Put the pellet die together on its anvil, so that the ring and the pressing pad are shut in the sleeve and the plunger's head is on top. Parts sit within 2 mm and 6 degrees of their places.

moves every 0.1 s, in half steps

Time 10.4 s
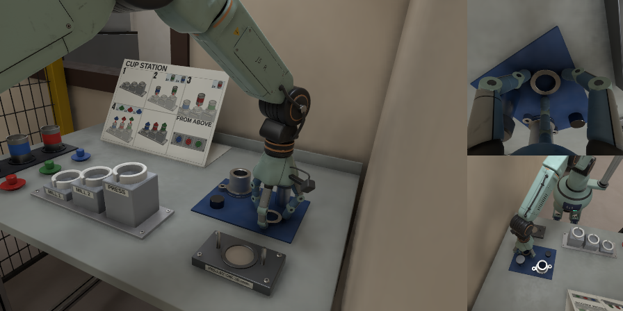C523 R524592390500600500400500492060t500465646i534520646m466520646e469482344

Rt500504500
Rt500504500i500500501m501500500
Rt500504500
Rt500502500
Rt500503499i495497499m505497499
Rt500507497i490493497m511493497
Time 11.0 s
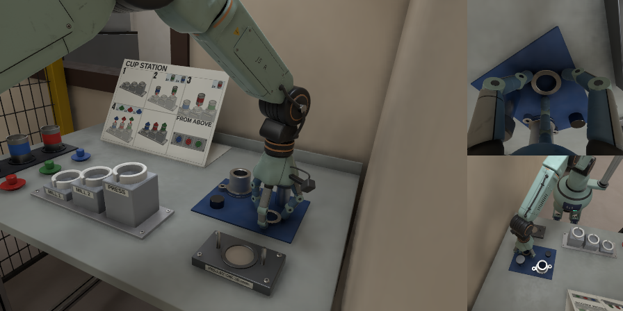C523 R524592390500600500400500492057t500469647i533520646m466520646e469482344

Rt500510497i485491496m515491496
hold
Rt500509498i488493497m510494497
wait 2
R499500502i488493497
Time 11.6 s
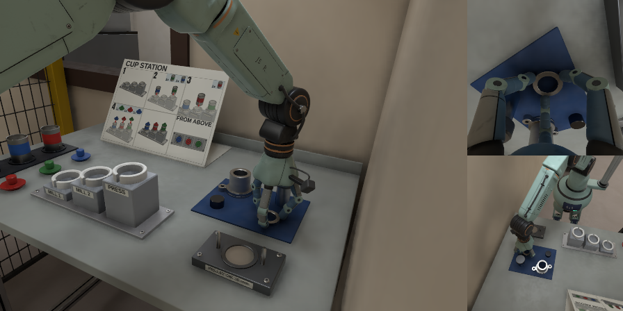C523 R524593390500600500400500492045t500474645i529517645m473516645e469482344

R499496502
R500490500
R500484500
R498484499
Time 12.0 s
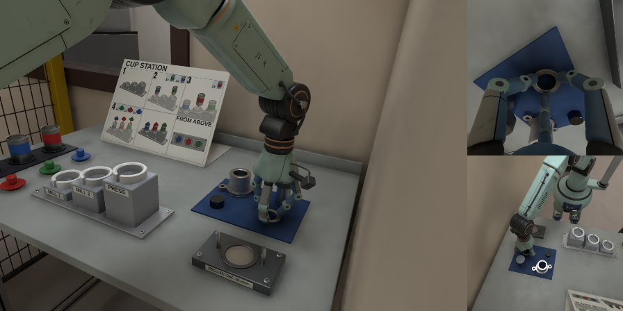C523 R524591390500600500400500492037t500478644i525514645m476513644e468480343

R500484500t500505498i491495497m508496498
R500488500t500506498i490494497m509496497
hold
Rt500506499i493496498m507496498
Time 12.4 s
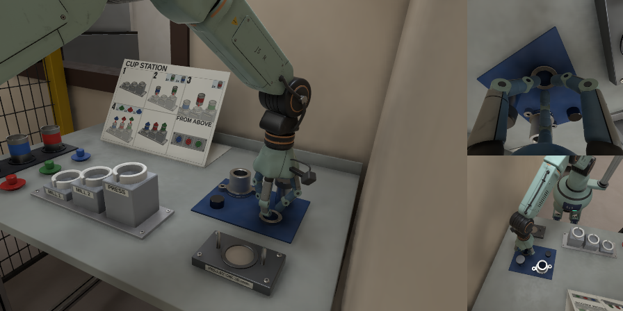C523 R524588390500600500400500492020t500483643i516509642m483509642e468479343

Ri495498499m505497500
Rt500497504i503502505m496503505
Rt500496504m496503505
Rt500498503i502501503m498501503
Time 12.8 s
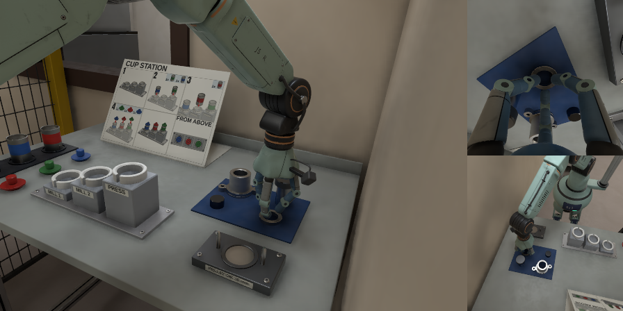C523 R524588390500600500400500492024t500482646i518510646m482511646e468479343

Rt500503501i497498501m502499501
Rt500504500m503498500
Rt500505500i496498500m504498500
Rt500505500i495497500m504498500
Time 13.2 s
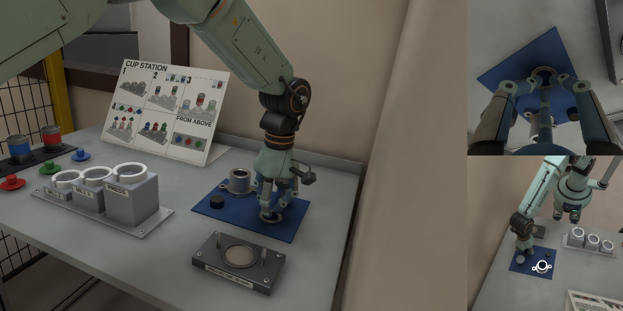C523 R524588390500600500400500492015t500487646i514508647m485509646e468479343

Rt500504500m504498500
Rt500505500i496497500m504498500
Rt500505500i495497500m504498500
Rt500505500i495497500m504497500
